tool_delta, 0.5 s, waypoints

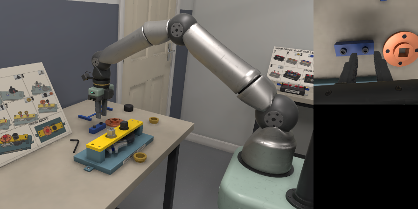R -197 434 1067, 0 100 0, 43 0 90, 27. Camera 1360, 3 33 94, 100 -8 0

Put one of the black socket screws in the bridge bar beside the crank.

R500500533500501500497
